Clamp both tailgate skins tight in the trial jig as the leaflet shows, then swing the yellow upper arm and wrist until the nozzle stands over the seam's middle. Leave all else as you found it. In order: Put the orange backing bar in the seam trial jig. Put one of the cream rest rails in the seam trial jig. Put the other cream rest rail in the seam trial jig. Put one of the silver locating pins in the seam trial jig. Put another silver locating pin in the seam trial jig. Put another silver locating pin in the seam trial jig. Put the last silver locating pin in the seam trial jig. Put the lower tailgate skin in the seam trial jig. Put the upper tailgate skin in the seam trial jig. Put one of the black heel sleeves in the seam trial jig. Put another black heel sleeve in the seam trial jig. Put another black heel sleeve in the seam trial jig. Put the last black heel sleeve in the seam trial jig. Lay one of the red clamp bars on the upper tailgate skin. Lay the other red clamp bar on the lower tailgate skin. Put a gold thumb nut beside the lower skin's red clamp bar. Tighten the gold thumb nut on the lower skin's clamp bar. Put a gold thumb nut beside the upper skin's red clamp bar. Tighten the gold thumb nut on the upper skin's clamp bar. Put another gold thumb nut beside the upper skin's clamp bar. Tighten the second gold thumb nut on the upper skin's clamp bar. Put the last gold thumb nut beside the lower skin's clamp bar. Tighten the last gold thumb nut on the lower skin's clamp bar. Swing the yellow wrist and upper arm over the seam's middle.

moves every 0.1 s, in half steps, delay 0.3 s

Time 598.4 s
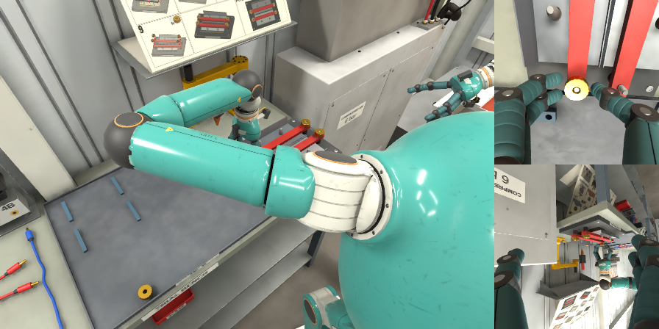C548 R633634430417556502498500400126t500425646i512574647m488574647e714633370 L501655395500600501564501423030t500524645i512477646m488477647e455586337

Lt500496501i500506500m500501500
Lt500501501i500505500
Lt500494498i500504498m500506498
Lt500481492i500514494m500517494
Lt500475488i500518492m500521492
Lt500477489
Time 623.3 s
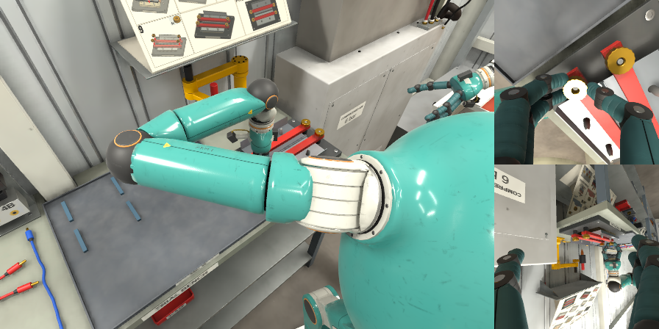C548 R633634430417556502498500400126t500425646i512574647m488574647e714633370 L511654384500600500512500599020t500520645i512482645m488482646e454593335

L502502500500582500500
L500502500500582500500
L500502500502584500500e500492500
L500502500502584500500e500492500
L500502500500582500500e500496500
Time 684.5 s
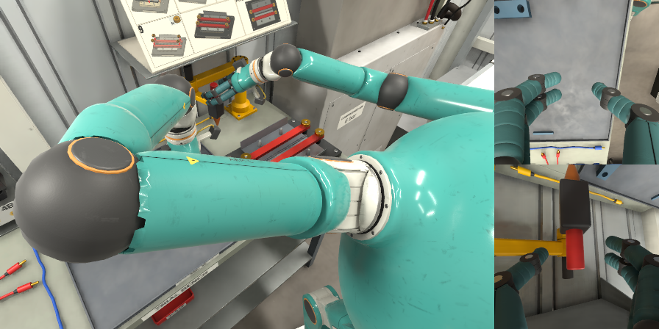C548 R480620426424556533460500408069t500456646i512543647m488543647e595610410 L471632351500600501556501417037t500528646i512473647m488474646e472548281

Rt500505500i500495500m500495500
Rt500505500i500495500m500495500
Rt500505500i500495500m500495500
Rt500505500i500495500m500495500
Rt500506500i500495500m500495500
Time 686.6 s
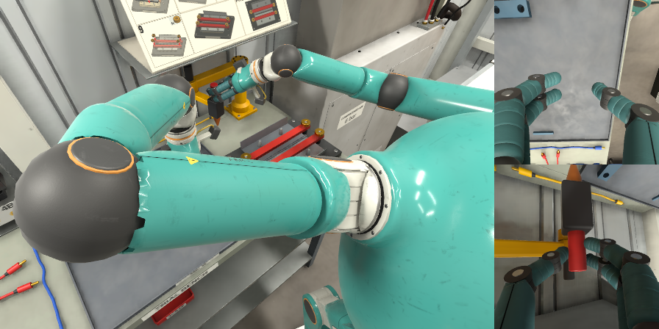C548 R480620426424556533460500408015t500484646i512516646m488515646e596611410 L471632352500600501556501417037t500528646i512473647m488474646e472548281

R504500489m500475488
hold
hold
hold
R503500492
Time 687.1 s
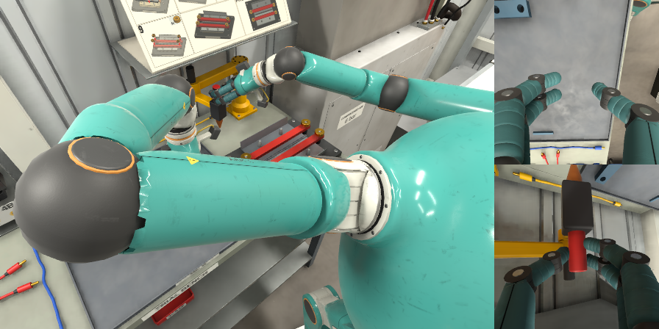C548 R482620424424556534459500409014t500485645i512516646m488515646e597612410 L471632351500600501556501417037t500528646i512473647m488474646e472548281

R508500487500502500500
R511500484
R514498480500502502500
R517500474500504502500
R519500473
R521500473500502500500
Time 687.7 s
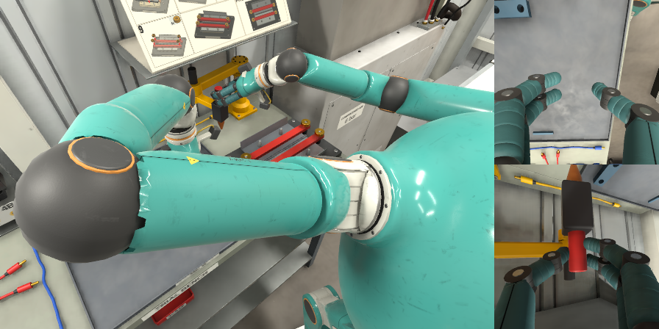C548 R485620421425556535457499410014t500485645i512516646m488515646e598613411 L471632351500600501556501417037t500528646i512473647m488474646e472548281

R523500475500504500500
R524500476500504500500
R524500476
R526500478500502500500
R528500478500504500500
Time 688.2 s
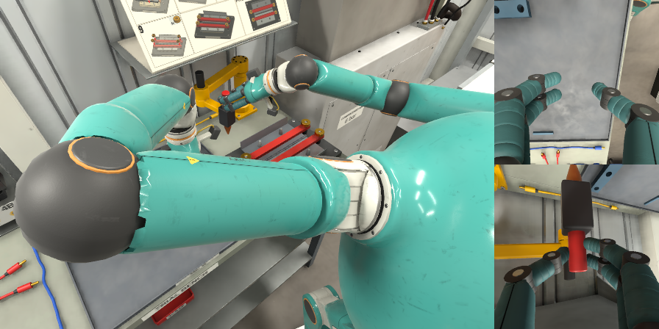C548 R490620416426556538454500411014t500485645i512516646m488515646e600617411 L471632351500600501556501417037t500528646i512473647m488474646e472548281

R526500480500504500500
R525500482500504500500
R525500482500504500500
R528500480500504500500
R527500482
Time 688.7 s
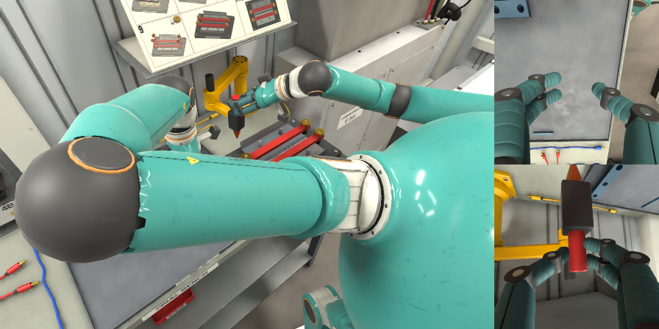C548 R498620411427556540451500413014t500485645i512516646m488515646e603619412 L471632351500600501556501417037t500528646i512473647m488474646e472548281

R529500485500504500500
R529500487
R529500487500504500500
R531498487
R529498487500504500500
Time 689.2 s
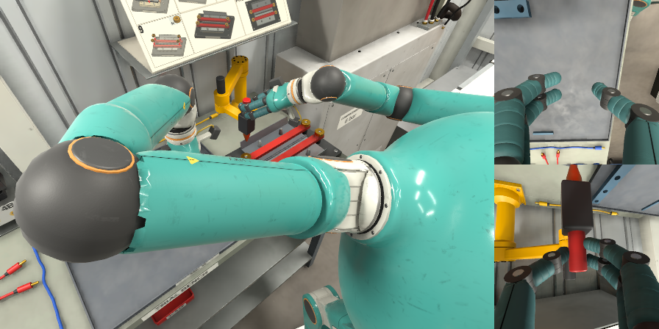C548 R505620408429556543448500414014t500485645i512516646m488515646e606622413 L471632351500600501556501417037t500528646i512473647m488474646e472548281

R528500489500504500500
R528500491500504500500
R530498493
R530498493500504500500
R530498493
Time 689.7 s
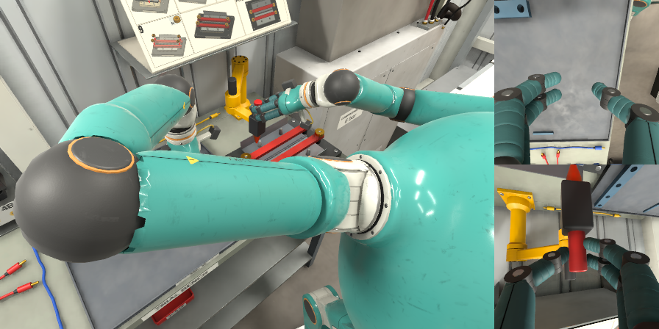C548 R512620407430556545445499416014t500485645i512516646m488515646e609623414 L471632351500600501556501417037t500528646i512473647m488474646e472548281

R529498495500504500500
R531496497500504500500
R531496495500504500500
R529496495502504500500
R525498496
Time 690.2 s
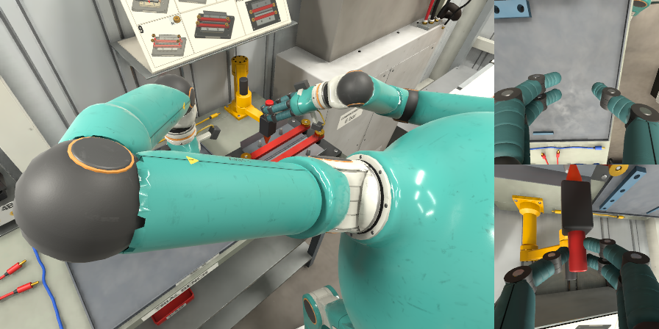C548 R519620406432556547443500418014t500485645i512516646m488515646e613625415 L471632351500600501556501417037t500528646i512473647m488474646e472548281

R519498495500502500500
R515498496
hold
hold
hold
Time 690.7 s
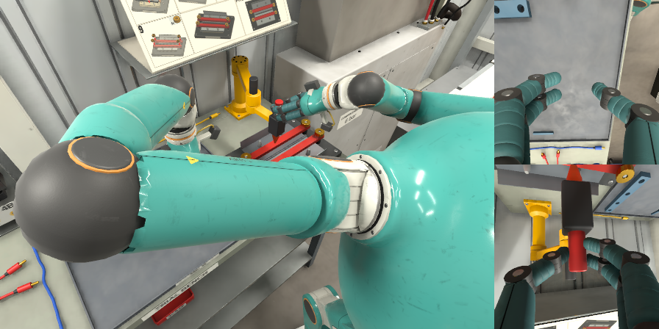C548 R525620407433556549441500419014t500485645i512516646m488515646e616626416 L471632351500600501556501417037t500528646i512473647m488474646e472548281

R507498495500502500500
R511498496
R515498496
R517500497500502500500
R517498495
R517498495500502500500
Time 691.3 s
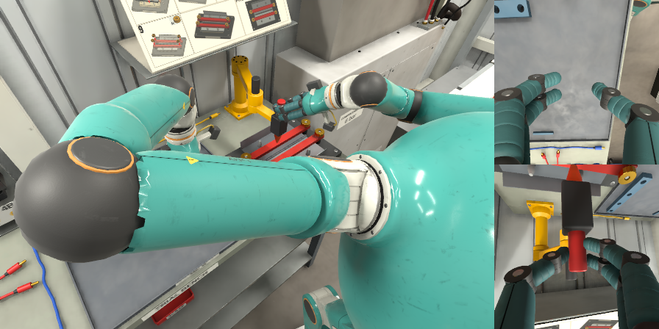C548 R527620407434556549440500420014t500485645i512516646m488515646e617626416 L471632351500600501556501417037t500528646i512473647m488474646e472548281

R517498495
R515498495500502500500
R513498494m500474487
R511500494
R511500494
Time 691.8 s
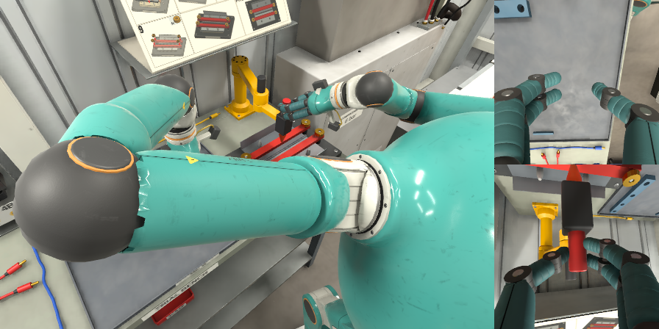C548 R530620408435556551439500421014t500485645i512516646m488515646e619627417 L471632352500600501556501417037t500528646i512473647m488474646e472548281

R509500493500502500500
hold
hold
R506500491
R508500489
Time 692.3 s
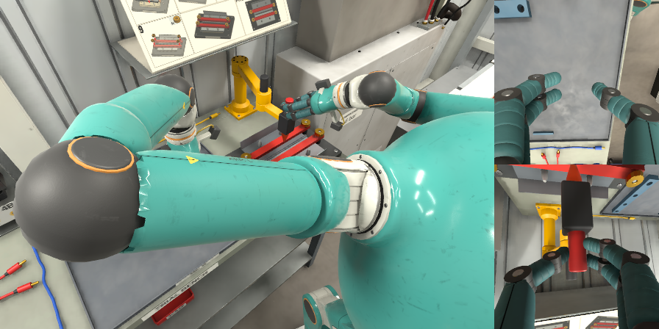C548 R531620409435556551438500422014t500485645i512516646m488515646e620627417 L471632351500600501556501417037t500528646i512473647m488474646e472548281

R508500489500502500500
R506502489
hold
hold
Rt500518492i500487495m500486494 Lt500508500i500492500m500492500
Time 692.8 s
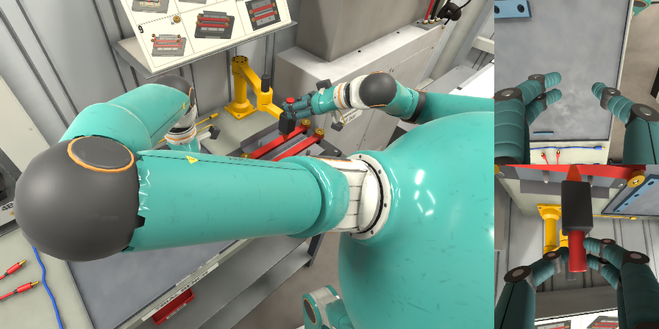C548 R532620409436556552437500423014t500485645i512516646m488515646e620627417 L471632352500600501556501417037t500528646i512473647m488474646e472548281

Rt500499500i500499500m500499500 Lt500516500i500484500m500484500
Rt500499500i500501500m500501500 Lt500524500i500476500m500476500
Rt500498500i500503500m500503500 Lt500527500i500473500m500473500
Rt500498499i500505500m500504500 Lt500529499i500472499m500474500
Rt500493499i500509500m500508500 Lt500523500i500474499m500474499
Rt500483499i500516500m500515500
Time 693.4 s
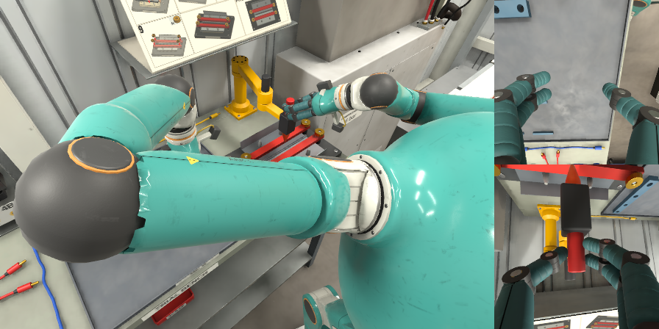C548 R532621407436556552437500422019t500481646i512516646m488517647e620627416 L471632351500600501556501417080t500550646i512452648m488452647e472548281

Rt500476500i500522501m500522500
Rt500474500i500527500m500526500 Lt500504500m500497500
Rt500474500i500529500m500528500 Lt500503499
Rt500474500i500528500m500528500
Rt500475500i500527499m500527499
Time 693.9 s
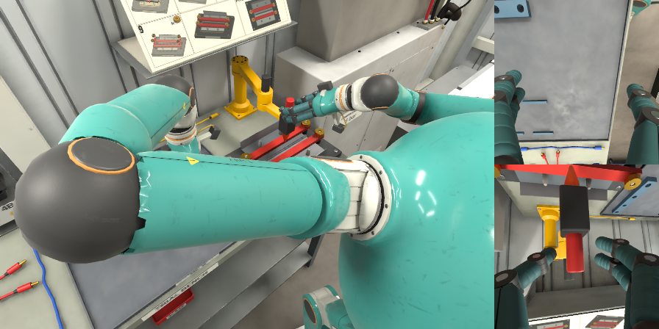C548 R532621407436556552437500422064t500458646i512539647m488538647e619627416 L471632351500600501556501417126t500573646i512426647m488426646e472548281

hold
Ri500509499m500510499
Rt500496499
Rt500499500
hold
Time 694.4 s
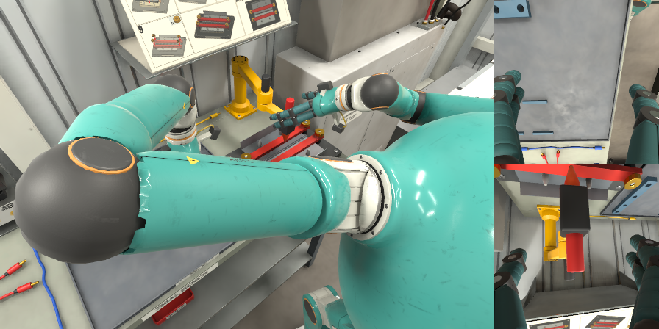C548 R532621407436556552437500422126t500426646i512574646m488574646e619627416 L471632351500600501556501417126t500575645i512426647m488426646e472548281

hold
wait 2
B497501500
B486502500
B471505500
L501498492500500500500 B458507500
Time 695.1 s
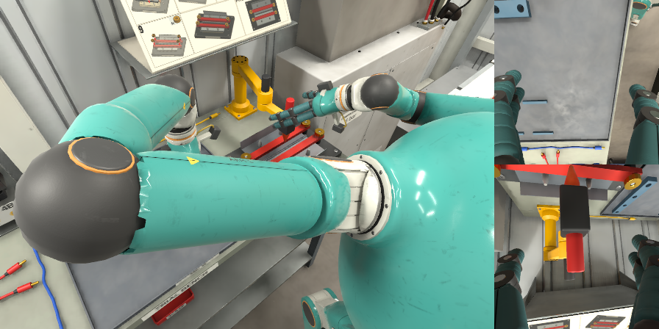C548 R532621407436556552437500422126t500425646i512574646m488574646e619627416 L471632351500600501556501417126t500575645i512426647m488426646e472548280

B448509500
B444510500
B444510500
R500500500 B449509500
B457507500
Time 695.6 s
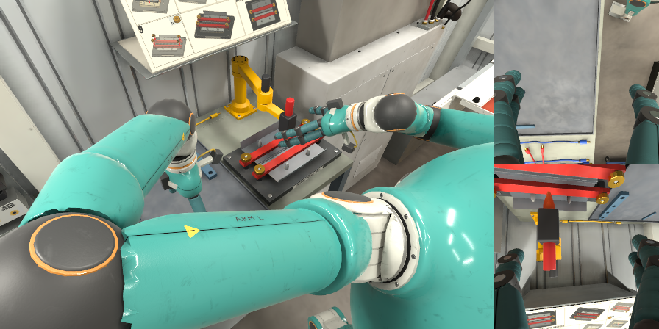C548 R535621384436556552437500422126t500425646i512574646m488574646e622627393 L474632328500600500556500417126t500575645i512426647m488426646e475548257

B470505500
B485503500
hold
hold
hold
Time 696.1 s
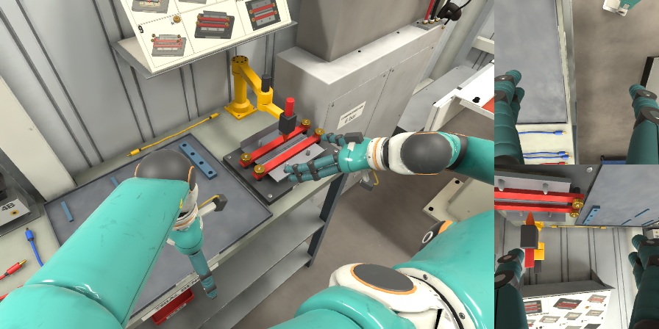C548 R538620362436556552437500422126t500425646i512574646m488574646e625627372 L477632306500600501556501417126t500575645i512426647m488426646e478548237

hold
hold
hold
hold
hold
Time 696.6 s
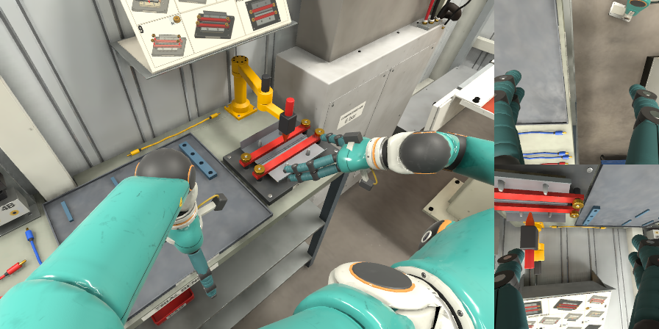C548 R538621363436556552437500422126t500425646i512574646m488574646e625627373 L476632308500600500556500417126t500575645i512426647m488426646e477548237

hold
hold
hold
hold
hold
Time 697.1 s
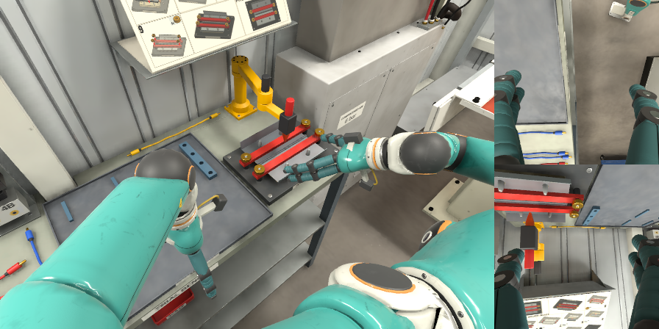C548 R538621363436556552437500422126t500425646i512574646m488574646e625627373 L476632308500600500556500417126t500575645i512426647m488426646e477548237

hold
hold
hold
hold
hold
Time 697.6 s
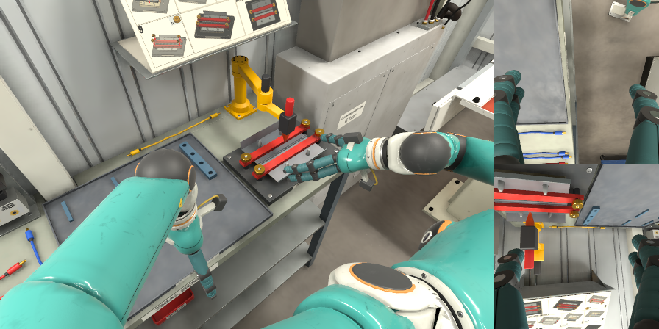C548 R538621363436556552437500422126t500425646i512574646m488574646e625627373 L476632308500600500556500417126t500575645i512426647m488426646e477548237

done
